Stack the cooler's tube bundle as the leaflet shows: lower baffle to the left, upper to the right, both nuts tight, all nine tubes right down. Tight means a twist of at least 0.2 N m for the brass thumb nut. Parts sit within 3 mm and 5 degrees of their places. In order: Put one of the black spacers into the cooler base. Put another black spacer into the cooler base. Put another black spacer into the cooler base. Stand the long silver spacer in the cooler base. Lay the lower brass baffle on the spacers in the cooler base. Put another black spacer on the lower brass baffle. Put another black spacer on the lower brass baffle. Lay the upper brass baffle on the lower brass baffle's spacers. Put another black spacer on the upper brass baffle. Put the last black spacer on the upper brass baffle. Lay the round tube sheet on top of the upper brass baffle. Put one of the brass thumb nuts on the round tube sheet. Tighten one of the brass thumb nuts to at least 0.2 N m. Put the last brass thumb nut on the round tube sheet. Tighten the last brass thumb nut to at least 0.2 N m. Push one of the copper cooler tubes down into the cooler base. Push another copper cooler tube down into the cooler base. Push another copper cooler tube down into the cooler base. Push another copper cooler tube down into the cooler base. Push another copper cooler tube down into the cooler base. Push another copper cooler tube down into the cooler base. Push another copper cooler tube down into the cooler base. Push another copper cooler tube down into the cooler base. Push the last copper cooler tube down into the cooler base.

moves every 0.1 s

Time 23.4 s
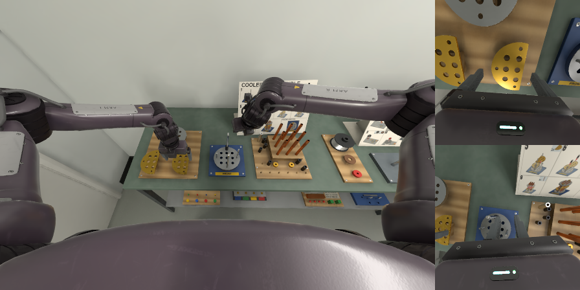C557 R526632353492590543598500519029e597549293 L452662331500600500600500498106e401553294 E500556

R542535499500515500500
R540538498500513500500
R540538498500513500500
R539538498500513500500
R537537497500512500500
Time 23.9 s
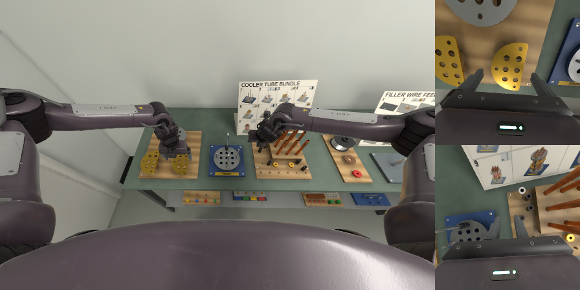C557 R548653352503590543600500492029e605558286 L451662331500600500600500498106e401553294 E500556

R532531497500510499500
R523522498501507499500
R513512499501504500500
R505505499500502500500
hold
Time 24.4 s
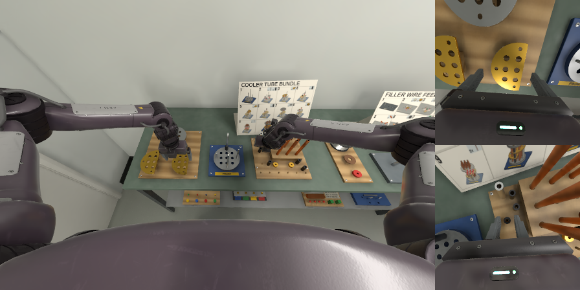C557 R559665352509590543598500480029e607563283 L451662331500600500600500498106e400553294 E500556

hold
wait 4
R499499499
hold
hold
hold
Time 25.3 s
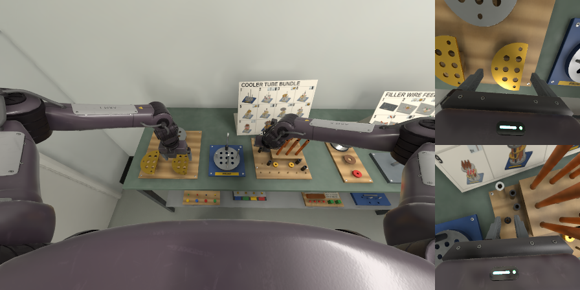C557 R559664352509590543598500480029e607563284 L451662331500600500600500498106e401553294 E500556

R500506499
R500513498e494504505
R500516498
R500514500500500500481
R500512499
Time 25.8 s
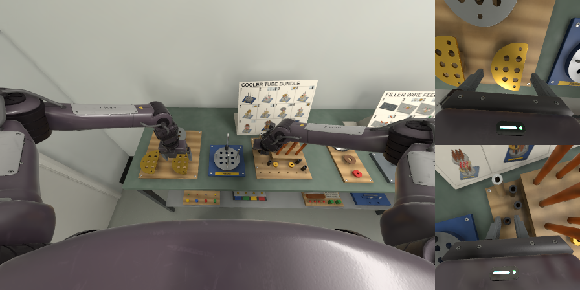C557 R559672352509590542598499480029e605565285 L451662331500600500600500498106e400553294 E500556

R500507498
R500502498
R500500499
hold
hold
hold
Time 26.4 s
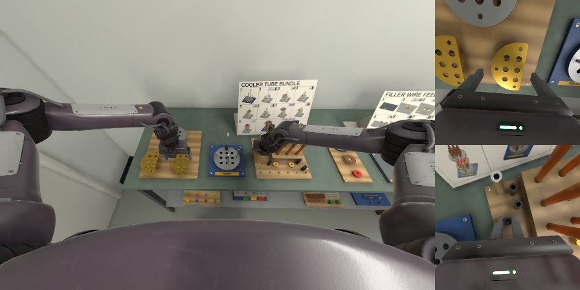C557 R559673352509590543598500480017e604566285 L451662331500600500600500498106e400553294 E500556

R500500499501500500493
hold
R500500499500500500500
hold
R500498499
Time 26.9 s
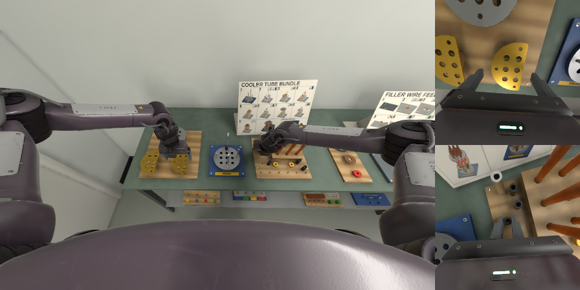C557 R559673352509590543598500480017e604566285 L451662331500600500600500498106e401553294 E500556

R500488499
R500476499
R500462499
R497453498
R485453496e498482504
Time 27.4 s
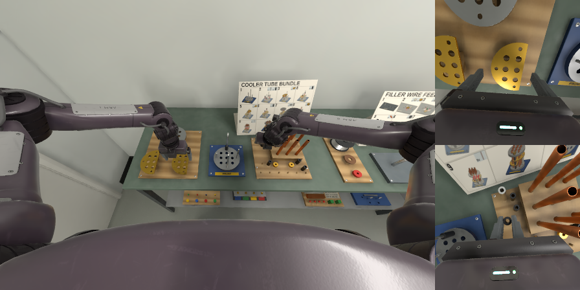C557 R558655351509590543598500480017e608560283 L451662331500600500600500498106e400553294 E500556

R472461493e488485513
R459472491500503500500e476492522
R452482490500506500500e464498528
R449490489499506499500e457502531
R448493488499505500500e453502528
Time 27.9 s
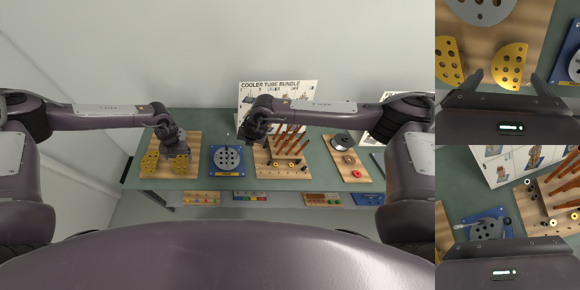C557 R534644346512590542596500473017e595556294 L451662331500600500600500498106e401553294 E500556

R448495488500504500500e447493525
R448497488500505500500e440482524
R449499488500506500500e435478518
R451504488500505500500e436483511
R456512490501503500500e444499506
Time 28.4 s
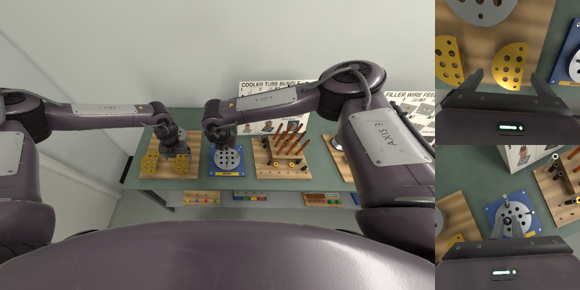C557 R506645341516590541593500464017e563548305 L452662331500600500600500498106e401553294 E500556

R465520491e459514502
R481523494500501501500e477517501
R496520497
R502512499
R501505499
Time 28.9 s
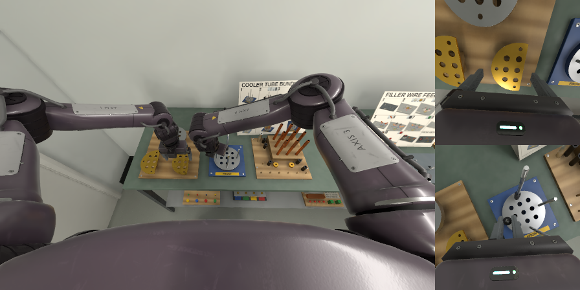C557 R499655340516590541593500463017e551554305 L452662331500600500600500498106e401553294 E500556

hold
hold
hold
hold
hold
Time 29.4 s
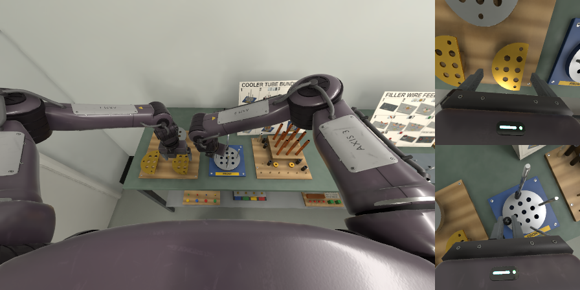C557 R499655340516590541593500463017e551554305 L452662331500600500600500498106e401553294 E500556

hold
R502499498
R503499498
hold
hold
hold
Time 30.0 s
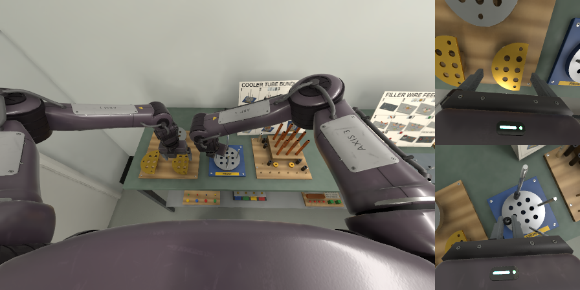C557 R499655339516590541593500463017e551554305 L452662331500600500600500498106e401553294 E500556

R501502499
R500505499
R500506499
R501506499
R501510499
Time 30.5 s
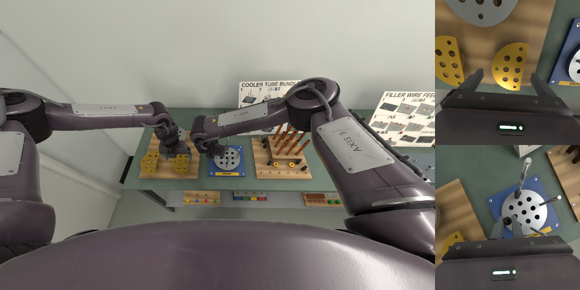C557 R499659340516590541593500463017e550556305 L452662331500600500600500498106e401553294 E500556

R501515499
R502519499
R502519499
R502514499
R502509499500500500512
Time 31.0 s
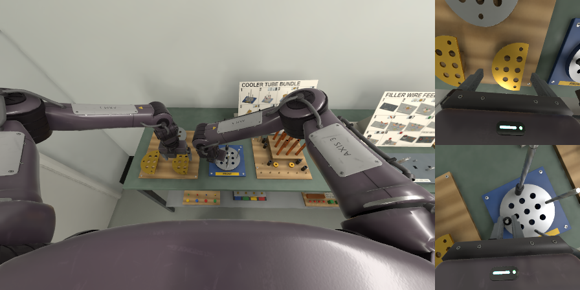C557 R499668340516590540593500463017e549562305 L452662331500600500600500498106e401553294 E500556

hold
hold
R502500499
hold
hold
hold
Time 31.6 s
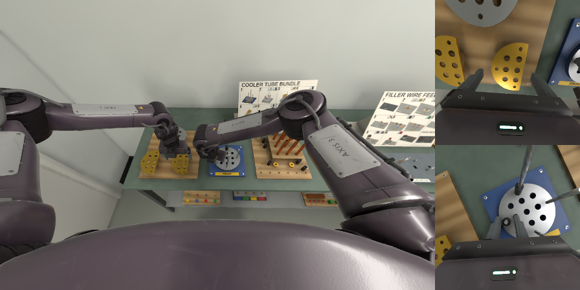C557 R500669340516590540593500463029e549563304 L452662331500600500600500498106e401553294 E500556

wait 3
R500499498
hold
hold
R501499499
hold
R501497499
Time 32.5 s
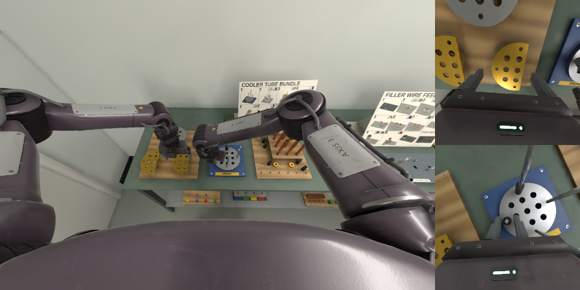C557 R499669339516590540593500463029e548563304 L452662331500600500600500498106e401553294 E500556

R501488499
R501476499
R501463499
R502453499e508471503
R507450499e508463501
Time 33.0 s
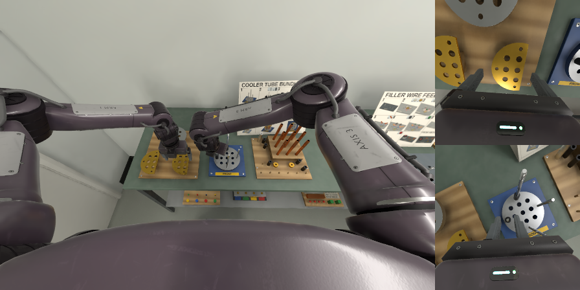C557 R500651339516590541593500463029e552554305 L452662331500600500600500498106e401553294 E500556

R513453498e509456498
R527469496500506500500e513466497
R539487495500513500500e516476496
R548502494500518500500e517492498
R551510494500522500500e522503499
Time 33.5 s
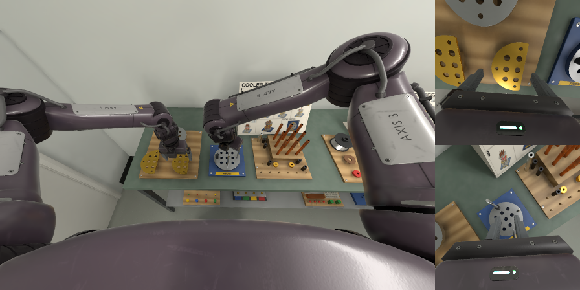C557 R515640338522590538585500448029e561537304 L452662331500600500600500498106e401553294 E500556

R552516494500521500500
R551519493499519499500
R551519492499519499500
R550519493500519500500
R550520492501520500500
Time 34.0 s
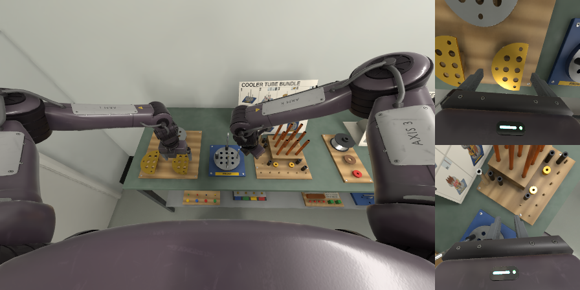C557 R546651334536590525556500417029e575543302 L452662331500600500600500498106e401553294 E500556

R549521492500521500500e523513494
R546521493500519500500e522514493
R540520494500516500500e520516493
R529518495500509500500
R518514497
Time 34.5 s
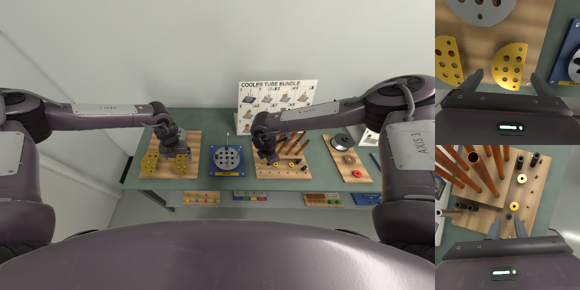C557 R566662331541590514532500405029e587551298 L451662331500600500600500498106e400553294 E500556

R509508499
R503503499
R500500499
hold
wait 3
R499499499
